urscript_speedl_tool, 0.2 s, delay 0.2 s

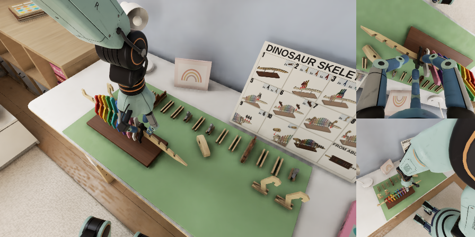R -100 458 346, 2 100 1, -77 1 63, 34, tips 0 -25 147, 22 12 147, -22 12 147. Base. Camera 600, 0 78 63, 100 0 0

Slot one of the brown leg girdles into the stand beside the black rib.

speedl(in_tool([-0.053, -0.075, -0.091, 0.01, 0.00, 0.39]), a=5)
rq_move(194)
set_thumb([0.000, 0.000, 0.000])
set_index([0.000, 0.000, 0.000])
set_middle([0.000, 0.000, 0.000])
set_base([0.000, 0.000, 0.00])
